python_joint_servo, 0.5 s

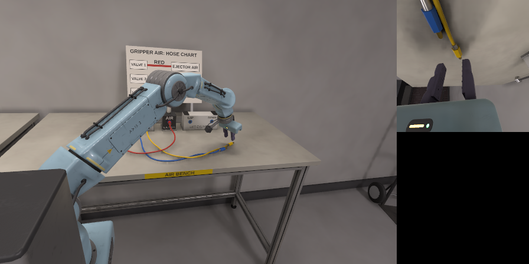R joints 50 55 -5 57 -13 56 -6, 509 -582 57, 17 -29 -94, 88 48 1, 30. Torso joints 472. Base. Camera -322 -207 472, 88 -25 -42, -23 -97 8
arm.servo_j([0.865, 0.967, -0.085, 0.989, -0.228, 0.982, -0.112])
arm.gripper.move(0.030)
torso.move(0.472)
base.move(0.000, 0.000, 0.000)

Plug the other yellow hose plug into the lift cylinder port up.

arm.servo_j([0.876, 1.055, -0.082, 0.924, -0.217, 0.956, -0.109])
arm.gripper.move(0.026)
